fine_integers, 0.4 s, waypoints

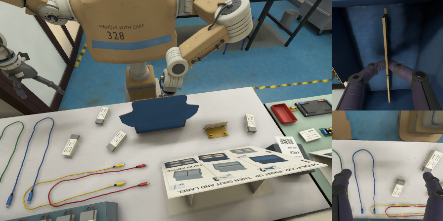R 274 -385 189, 0 0 -100, 0 100 0, 126, tips 0 -74 146, 0 74 147. L 348 95 37, 2 -17 -99, 100 0 2, 0, tips 0 6 145, 0 -7 146. Base. Camera 738 47 659, -55 9 -83, 15 99 1
27387,-38490,18874,23,-31408,-45,12610,0,-7438,14612,0,7363,14674,34824,9517,3725,21253,21207,-1627,0,0,635,14532,0,-680,14574,0,0,0

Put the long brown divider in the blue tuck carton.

27396,-38479,18874,21,-31413,-24,12610,0,-7436,14613,0,7360,14675,34915,9426,3269,21221,21224,-1615,0,0,-1345,13432,0,2212,12777,2,1,2
